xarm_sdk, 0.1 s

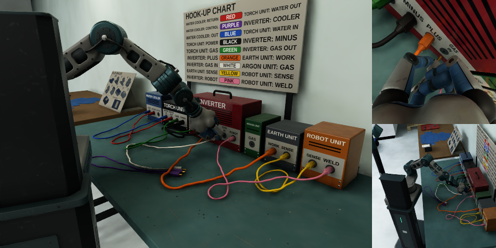R 194 -576 62, 25 -61 -75, -93 -37 -1, 11, tips 0 -14 157, -12 0 129, 0 16 156, 24 0 97. Base. Camera -663 -192 391, 92 -28 -28, -30 -95 -2
arm.set_servo_cartesian([193.8, -576.3, 62.2, -179.6, -41.3, -68.6])
arm.set_gripper_position(61)
arm.move_thumb(0.0, -14.5, 156.8)
arm.move_index(-11.7, 0.0, 129.1)
arm.move_middle(0.0, 16.0, 155.8)
arm.move_ring(23.6, 0.0, 96.9)
base.move(0.0, 0.0, 0.0)

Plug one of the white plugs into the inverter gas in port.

arm.set_servo_cartesian([193.9, -577.9, 61.7, -179.9, -41.0, -68.3])
arm.set_gripper_position(0)
arm.move_thumb(0.0, -4.9, 151.9)
arm.move_index(-12.0, 0.0, 128.9)
arm.move_middle(0.0, 5.6, 151.1)
arm.move_ring(24.0, 0.0, 98.7)
